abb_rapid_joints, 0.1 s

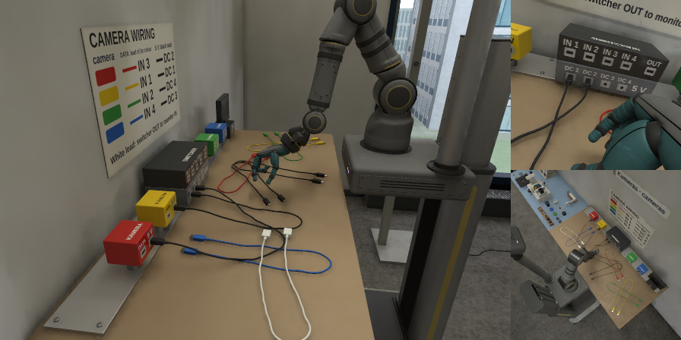R joints -1 25 21 143 19 -35 26, 418 157 69, 17 47 -87, 94 -34 1, 17, tips 12 19 104, 13 60 106, 5 36 63. Torso joints 591. Base. Camera 316 1045 495, 12 -90 -41, -99 -14 1
MoveAbsJ [-1.0,24.8,21.2,143.0,19.0,-35.0,25.9], vmax, fine, tool0;
g_MoveTo 16.7;
Set_thumb [12.2,18.7,104.4];
Set_index [12.8,59.7,105.6];
Set_middle [5.3,36.3,62.6];
Set_torso [590.5];
Set_base [0.0,0.0,0.0];

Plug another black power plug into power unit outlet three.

MoveAbsJ [8.6,27.4,23.8,141.6,-4.2,-32.1,30.7], vmax, fine, tool0;
g_MoveTo 16.4;
Set_thumb [12.4,18.7,104.4];
Set_index [12.7,59.7,105.5];
Set_middle [5.1,36.6,61.9];
